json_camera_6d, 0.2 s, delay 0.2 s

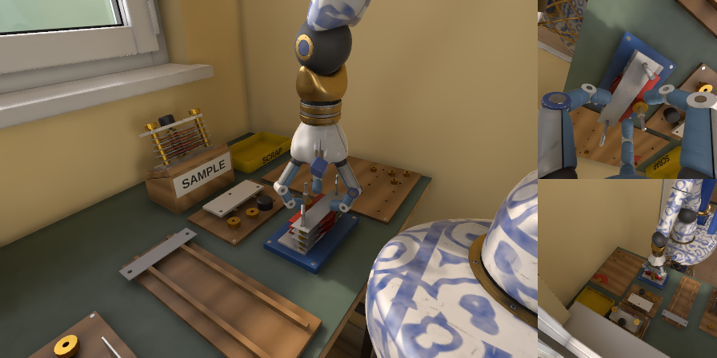R 83 41 524, 5 87 49, -78 -28 56, 48, tips 0 -32 132, 28 16 132, -28 16 133. Base. Camera 365, -5 -87 -49
{"arm": {"position": [0.083, 0.041, 0.524], "rotation": [-0.620, 0.413, -0.667, -0.783, -0.276, 0.557], "gripper": 0.048, "thumb": [0.000, -0.032, 0.132], "index": [0.028, 0.016, 0.132], "middle": [-0.028, 0.016, 0.133]}, "base": [0.000, 0.000, 0.000]}

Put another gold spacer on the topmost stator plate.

{"arm": {"position": [0.102, -0.017, 0.511], "rotation": [-0.537, 0.439, -0.720, -0.842, -0.228, 0.488], "gripper": 0.027, "thumb": [0.000, -0.020, 0.132], "index": [0.017, 0.010, 0.133], "middle": [-0.017, 0.010, 0.133]}, "base": [0.000, 0.000, 0.000]}
